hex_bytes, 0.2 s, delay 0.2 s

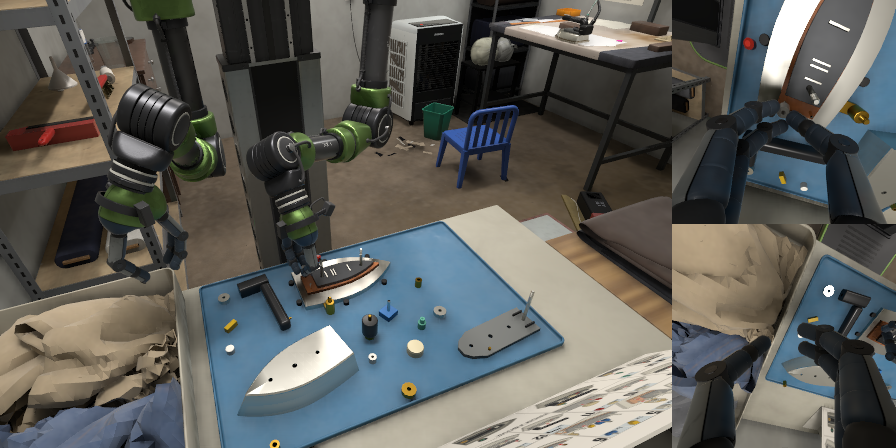R -305 427 485, 0 100 0, 66 0 75, 29, tips 0 -24 145, 12 23 147, -12 23 147. L -93 559 619, -3 100 6, 58 7 -81, 1, tips 0 11 145, 12 -13 146, -12 -2 145. Base. Camera 1419, -2 59 81, 100 4 0

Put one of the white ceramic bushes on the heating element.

800800800800800800C3A800800800800800800800800800802801806800800800FFF800800800800800800800800800800800800
